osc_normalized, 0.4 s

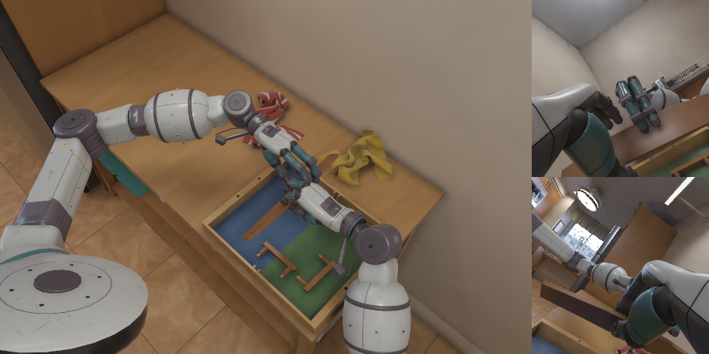R 676 8 208, 1 72 -69, -2 69 72, 2, tips 21 44 153, 29 66 155, 6 67 154. L 739 35 212, -1 -71 -71, 0 71 -71, 80, tips 22 -8 153, 30 -108 155, 6 -109 154. Base. Camera 227 -364 1114, 41 42 -81, 70 -71 -1

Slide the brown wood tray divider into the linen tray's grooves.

[0.000, 0.000, 0.000, 0.000, 0.000, 0.000, 1.00, 0.000, 0.000, 0.000, 0.000, 0.000, 0.000, 0.000, 0.000, 0.000, 0.010, 0.206, 0.205, 0.000, 0.000, 0.000, -0.34, 0.000, 0.000, 0.000, 0.000, 0.000, 0.000, 0.000, 0.000, 0.000, 0.000, 0.000, 0.000]
